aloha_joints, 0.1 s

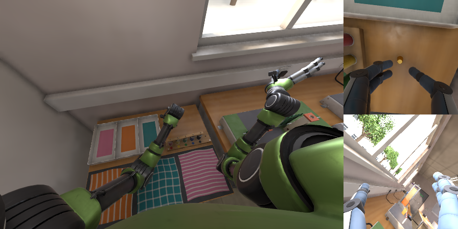R joints 48 14 136 15 -71 30, 463 -636 487, 49 -79 36, -68 -10 72, 126, tips 0 -75 146, 12 74 147, -12 74 147. L joints -40 20 92 -26 -82 -141, 529 -94 67, -1 0 -100, 100 5 -1, 32, tips 0 25 145, 12 -24 146, -12 -24 147. Torso joints 599. Base. Head -10 55. Camera 104 -15 791, 56 -10 -82, -17 -98 0
[-0.698, 0.344, 1.614, -0.453, -1.428, -2.455, 0.26, 0.000, 0.025, 0.145, 0.012, -0.024, 0.146, -0.012, -0.024, 0.147, 0.833, 0.236, 2.378, 0.257, -1.246, 0.515, 1.00, 0.000, -0.075, 0.146, 0.012, 0.074, 0.147, -0.012, 0.074, 0.147, 0.599, 0.000, 0.000, 0.000, -0.174, 0.961]

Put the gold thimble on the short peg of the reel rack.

[-0.695, 0.319, 1.539, -0.463, -1.333, -2.410, 0.26, 0.000, 0.025, 0.145, 0.012, -0.024, 0.146, -0.012, -0.024, 0.146, 0.833, 0.236, 2.378, 0.257, -1.245, 0.515, 1.00, 0.000, -0.075, 0.146, 0.012, 0.074, 0.147, -0.012, 0.074, 0.147, 0.599, 0.000, 0.000, 0.000, -0.174, 0.961]
